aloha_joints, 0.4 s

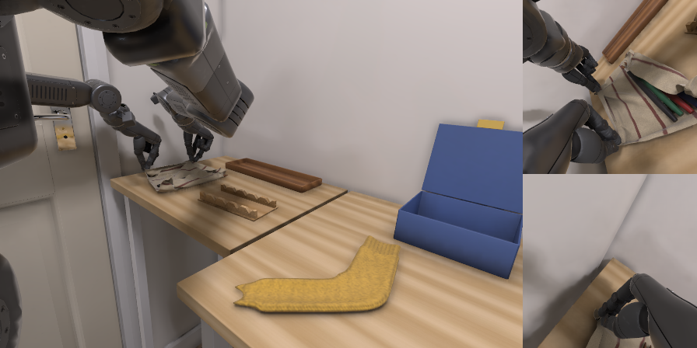R joints 64 22 -55 52 23 -69 78, 695 -280 38, 14 13 -98, 68 -73 0, 0, tips 14 40 125, 25 48 125, 6 50 126, -10 43 56, -22 42 51. L joints 74 -10 -85 42 64 -45 -3, 604 -150 38, 16 10 -98, -57 82 -1, 0, tips 14 -41 125, 23 -45 124, 7 -48 126, -10 -43 56, -22 -41 51. Torso joints 328. Base. Camera -242 -285 273, 93 -22 -30, -22 -97 3
[1.295, -0.169, -1.483, 0.725, 1.112, -0.780, -0.053, 0.00, 0.014, -0.041, 0.125, 0.023, -0.045, 0.124, 0.007, -0.048, 0.126, -0.010, -0.043, 0.056, -0.022, -0.041, 0.051, 1.108, 0.388, -0.968, 0.902, 0.407, -1.211, 1.364, 0.00, 0.014, 0.040, 0.125, 0.025, 0.048, 0.125, 0.006, 0.050, 0.126, -0.010, 0.043, 0.056, -0.022, 0.042, 0.051, 0.328, 0.000, 0.000, 0.000]

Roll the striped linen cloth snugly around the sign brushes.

[1.295, -0.169, -1.483, 0.725, 1.112, -0.781, -0.053, 0.00, 0.016, -0.059, 0.119, 0.021, -0.040, 0.122, 0.006, -0.040, 0.121, -0.010, -0.043, 0.056, -0.021, -0.041, 0.051, 1.084, 0.417, -0.977, 0.949, 0.400, -1.246, 1.361, 0.00, 0.016, 0.058, 0.119, 0.022, 0.041, 0.122, 0.005, 0.042, 0.122, -0.011, 0.043, 0.056, -0.022, 0.042, 0.051, 0.328, 0.000, 0.000, 0.000]
